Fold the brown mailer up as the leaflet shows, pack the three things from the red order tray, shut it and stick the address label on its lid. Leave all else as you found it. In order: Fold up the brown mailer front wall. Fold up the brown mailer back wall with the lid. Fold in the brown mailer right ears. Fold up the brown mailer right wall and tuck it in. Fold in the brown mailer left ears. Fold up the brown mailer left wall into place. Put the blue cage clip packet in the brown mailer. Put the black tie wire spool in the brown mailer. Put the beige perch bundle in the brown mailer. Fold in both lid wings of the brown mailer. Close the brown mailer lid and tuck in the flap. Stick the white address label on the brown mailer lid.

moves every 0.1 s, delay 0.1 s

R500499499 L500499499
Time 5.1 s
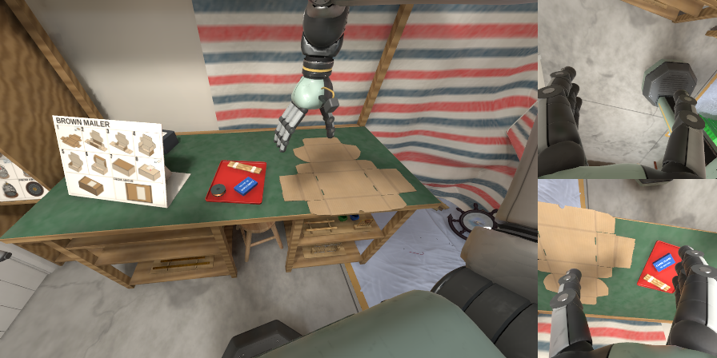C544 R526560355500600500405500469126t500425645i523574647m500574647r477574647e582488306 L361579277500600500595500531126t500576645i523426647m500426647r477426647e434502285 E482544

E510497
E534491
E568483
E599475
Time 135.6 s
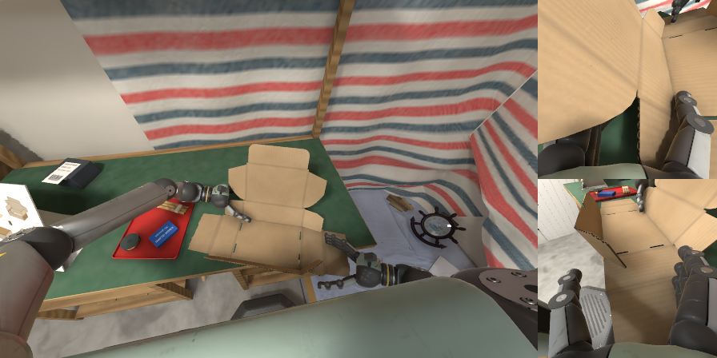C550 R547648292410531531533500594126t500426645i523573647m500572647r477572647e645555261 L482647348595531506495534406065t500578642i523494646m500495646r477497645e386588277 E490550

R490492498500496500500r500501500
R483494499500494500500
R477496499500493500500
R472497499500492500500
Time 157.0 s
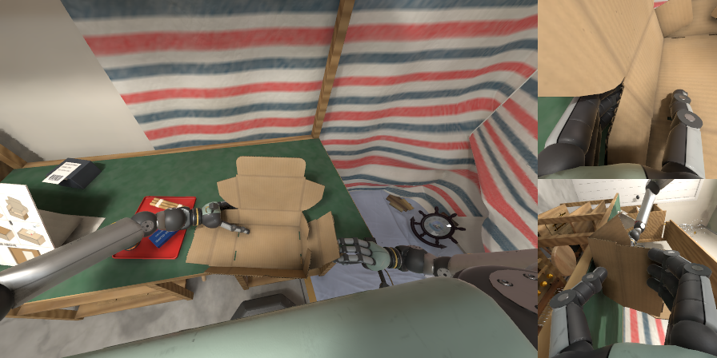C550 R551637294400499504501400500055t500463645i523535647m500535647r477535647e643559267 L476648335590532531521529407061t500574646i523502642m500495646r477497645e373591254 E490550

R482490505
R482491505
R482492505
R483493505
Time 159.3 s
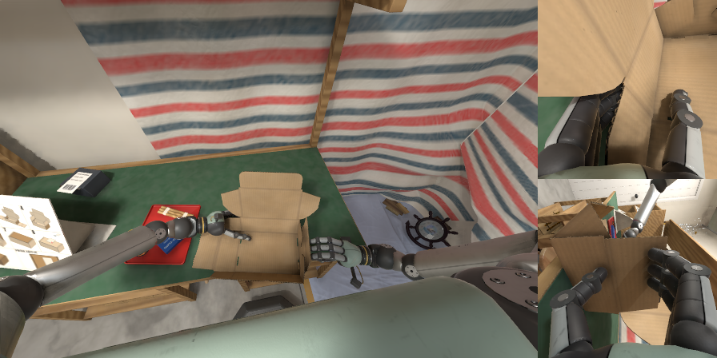C550 R538650298400499504501400500055t500463645i523535647m500536647r477535647e635575279 L476667335590532530521529407061t500574646i523502642m500495646r477497645e380598257 E490550

Re493497504 Le509493501
R499499499i500501500e494497503 L499508498e508495500
Re495498502 Le507497499
hold
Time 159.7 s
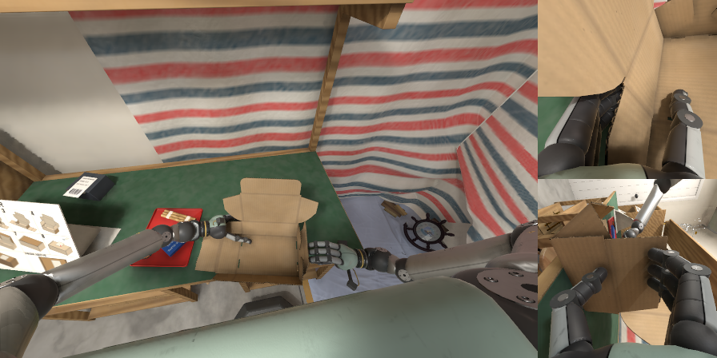C550 R537657298400499504501400500055t500463645i523535647m500536647r477535647e632581280 L476674335590532530521528407061t500574646i523502642m500495646r477497645e383602258 E490550

Re498499501 Le503500499
hold
hold
hold
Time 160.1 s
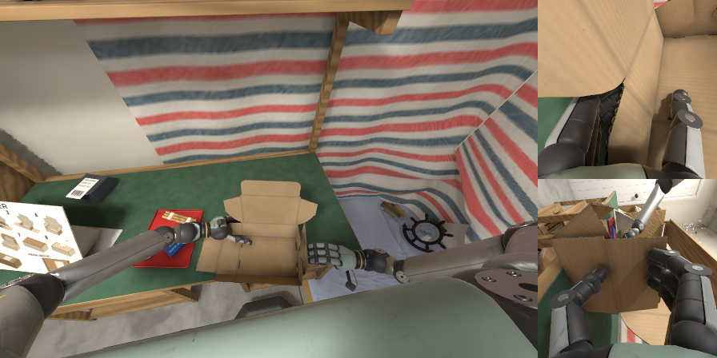C550 R537659298400499504501400500055t500463645i523536647m500536647r477536647e632583280 L476676335590532530521528406061t500574646i523502642m500495646r477497645e383603258 E490550

Lt500501499i500505495
Lt500504498i500506495
Lt500507496i500506495
Lt500509495
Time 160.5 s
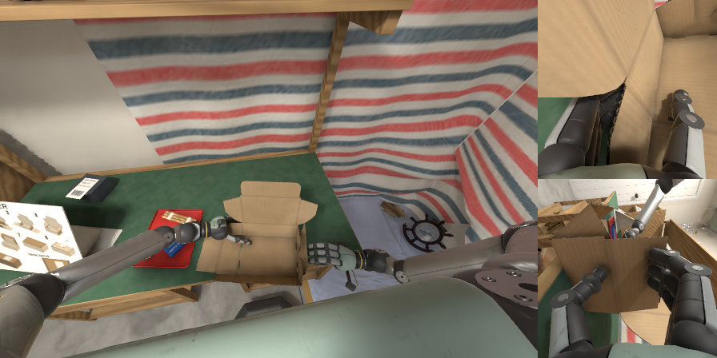C550 R537659298400500504500400500055t500463645i523536647m500536647r477536647e632582280 L476675335590533530521528406062t500575645i523504640m500495646r477497645e383603258 E490550

Lt500511494
L498508496t500511494
Lt500508496
Ri500499500
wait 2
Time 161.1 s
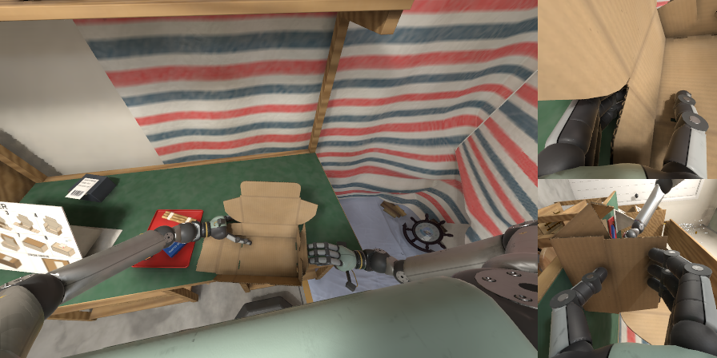C550 R537659298400499504501400500055t500463645i523536647m500536647r477536647e632582280 L476675336589532531522529407065t500578644i523506639m500495646r477497645e383603258 E490550

L497508494504498503500
L496508493504495504500
L495508492505494504500
L495508492505494504500
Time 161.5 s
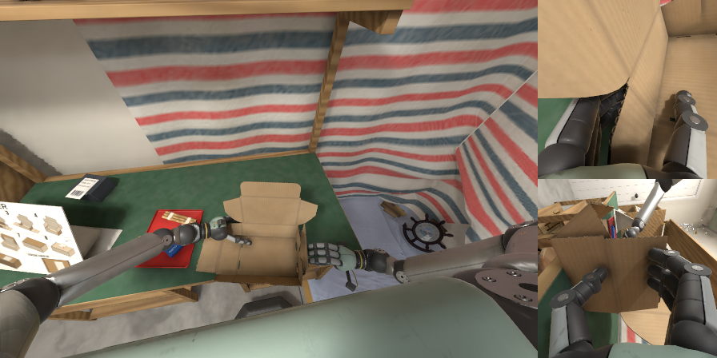C550 R537659298400499504501400500055t500463645i523535647m500536647r477536647e632582280 L475675335587534536527530408065t500578644i523506639m500495646r477497645e382603255 E490550

L496508492505493504500
L496507492506493504500
L496507492506493504500
L496507493506494505500
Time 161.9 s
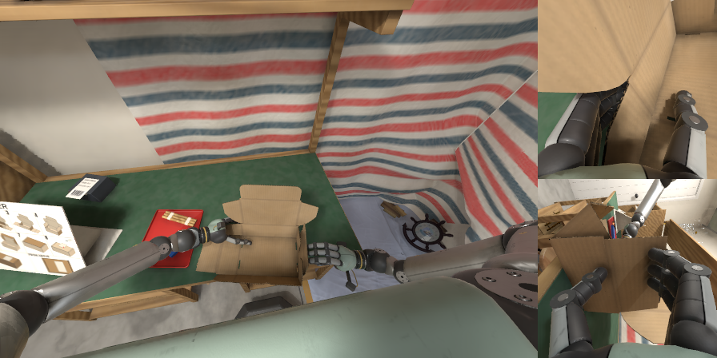C550 R537659298400499504501400500055t500463645i523535647m500536647r477536647e632582280 L474674334582535545535533412065t500578644i523506639m500495646r477497645e380603249 E490550

L497508493506496504500
hold
hold
hold
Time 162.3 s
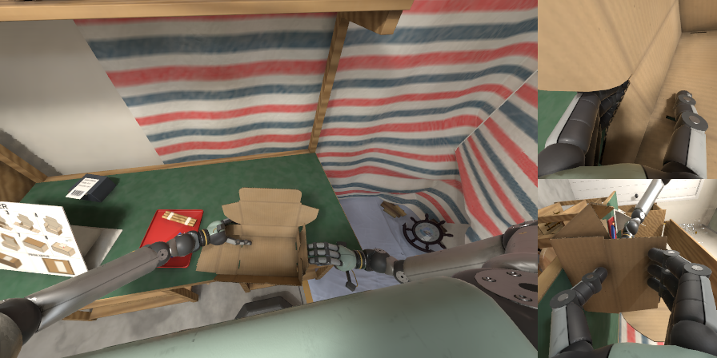C550 R537659298400499504501400500055t500463645i523535647m500536647r477536647e632582280 L473674334580534549537535414066t500579643i523506639m500495646r477497645e379603248 E490550

Lt500493503i500506494
Lt500492504i500507493
L499509496t500491505
hold
Ri500501500 Lt500497502
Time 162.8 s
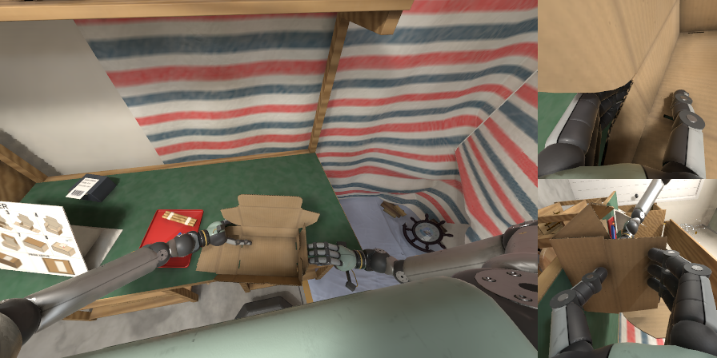C550 R537659298400500504500400500055t500463645i523535647m500536647r477536647e632582280 L473674333581535548537535414062t500575646i523508636m500495646r477497645e379603248 E490550

Lt500499500
Lt500502499
hold
hold
hold
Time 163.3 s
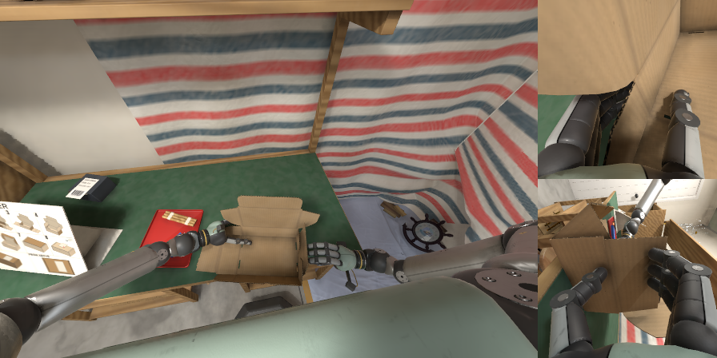C550 R537659298400500504500400500055t500463645i523536647m500536647r477536647e632582280 L473674334580535548537535414063t500576645i523509635m500495646r477497645e379603248 E490550

hold
R493499500
R487498501500500499500
R487497501499500492500
R491496501499500485500
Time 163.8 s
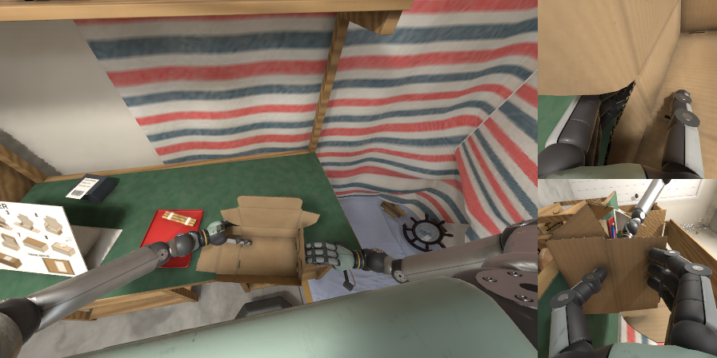C550 R534659298400502504498400500054t500463644i523536647m500536647r477536647e633580281 L473674334580535548537535414064t500576645i523509635m500495646r477497645e379603248 E490550

R491496501500500482500
R491497500500500482500
R491498500499500482500t500500501i500499500
R491499499499500481500
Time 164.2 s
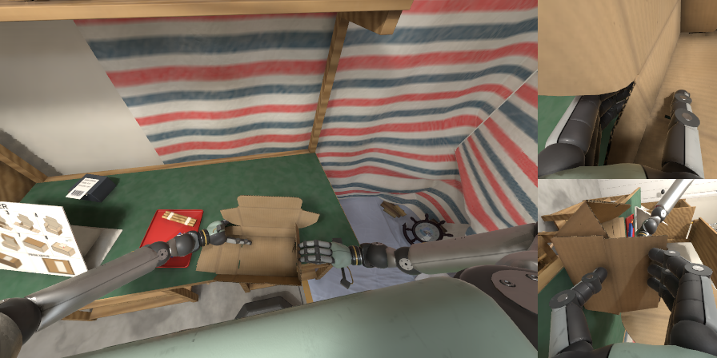C550 R532658298404528504472404501055t500463644i523536646m500536647r477536647e637568279 L473674334580535548537535414064t500576645i523509635m500495646r477497645e379603248 E490550

R491500499499500481500
R492501499499499483500t500499501
R494501499499499489500
R497501499500500495500m500499500
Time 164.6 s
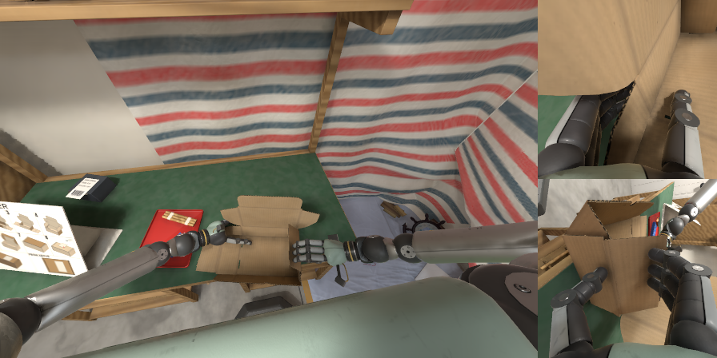C550 R529659298414551504449414502055t500463645i523536646m500536647r477536647e639564278 L473674334580535548537535414064t500576645i523509635m500495646r477497645e379603248 E490550

Rt500499500
hold
R498501499499500499500
R495502499499500492500
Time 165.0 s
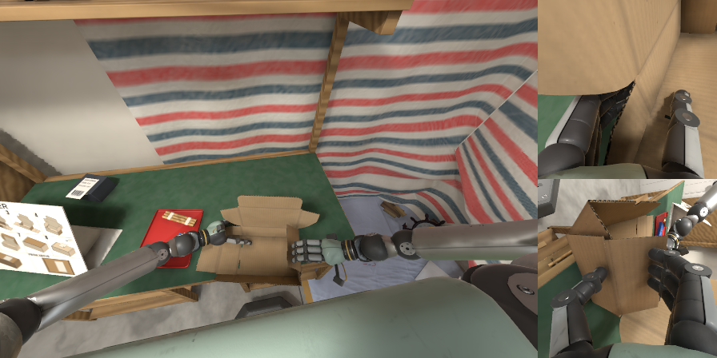C550 R529659298415553504447415502055t500463645i523536646m500536647r477536647e639564278 L473674334580535548537535414064t500577645i523509635m500495646r477497645e379603248 E490550

R493503500499500485500
R492503500499500482500
R492504500499500481500r500499500
R493505499499500481500
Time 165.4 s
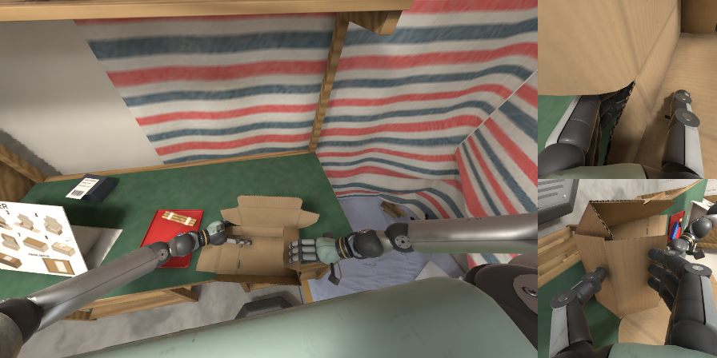C550 R527660298428569503431428503055t500462645i523535646m500535647r477536647e637564283 L473674334580535548537535414064t500576645i523509635m500495646r477497645e379603248 E490550

R493507499499500481500
R493508499499499481500
R494508500499499482500t500501500
R496506500499500488500
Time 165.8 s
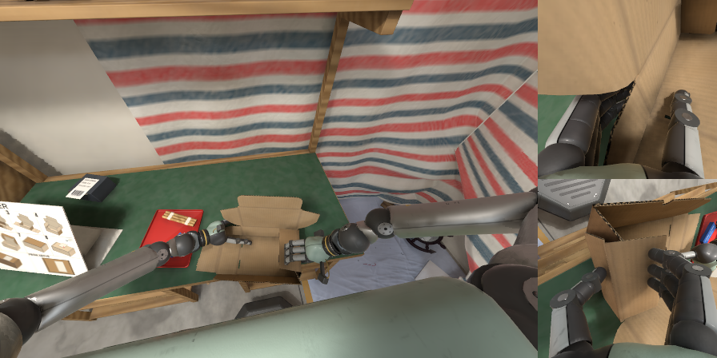C550 R525663298449586502414449503056t500462645i523535646m500535646r477536647e628566296 L473674334580535548537535414064t500577645i523509635m500495646r477497645e379603248 E490550

hold
hold
Rt500502499
R500503500500500498500r500499500
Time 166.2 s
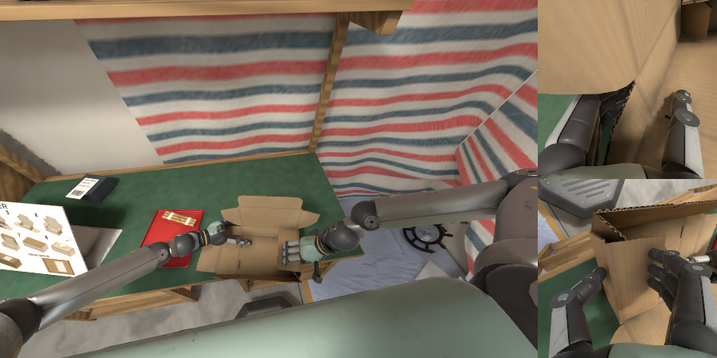C550 R525663298455589502411455504056t500462645i523536646m500535646r477536647e626567299 L473674334580535548537535414064t500576645i523509635m500495646r477497645e379603248 E490550

R499504499500500495500i500499501
R497506499499500492500
R497508499499500489500
R498509499499501489500t500501500
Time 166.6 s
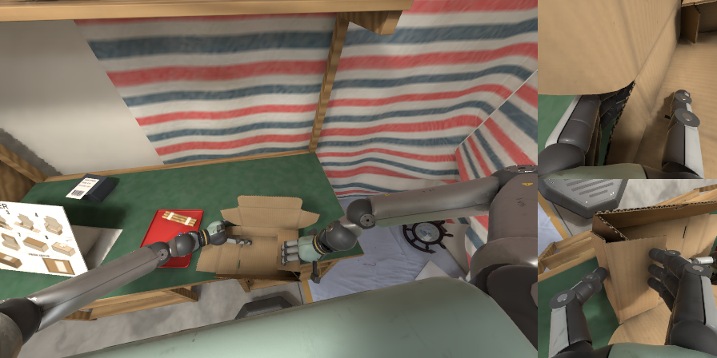C550 R524663298460592501408460503055t500463644i523536646m500535646r477536646e621567305 L473674334580535548537535414064t500577645i523509635m500495646r477497645e379603248 E490550

R498510500500501492500m500500501
hold
R500511500r500500501
Rt500501501i500501502m500502502
